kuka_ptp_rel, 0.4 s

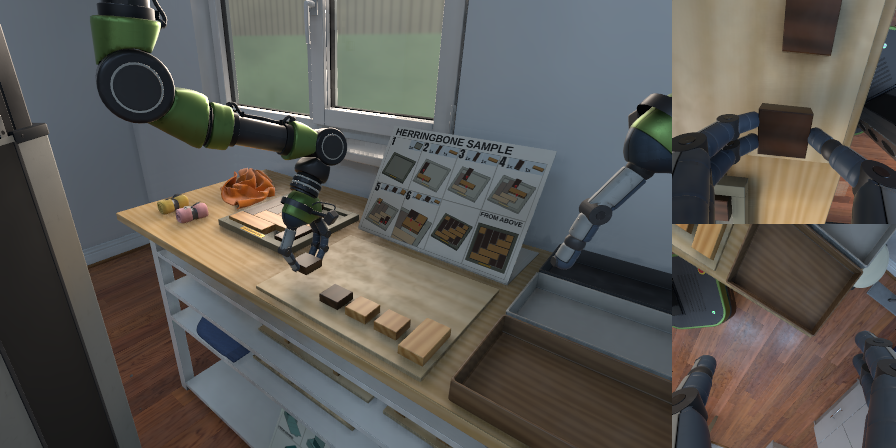R joints -13 60 15 9 -114 14, 659 -70 1074, 0 0 -100, 100 0 0, 126, tips 0 -75 146, 12 74 147, -12 74 147. L joints 33 -13 87 13 -109 20, 271 315 844, 3 3 -100, -61 -79 -4, 43, tips 0 30 145, 12 -30 146, -12 -30 146. Torso joints 837. Base. Camera 384 -430 1269, -6 91 -42, 100 6 -1

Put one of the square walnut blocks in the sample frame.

R: PTP_REL {A1 0.01, A2 -0.16, A3 0.34, A4 0.01, A5 -0.18, A6 0.02}
L: PTP_REL {A1 15.59, A2 2.18, A3 -1.71, A4 -10.20, A5 -0.28, A6 -15.82}
L: GRIP(28.2)
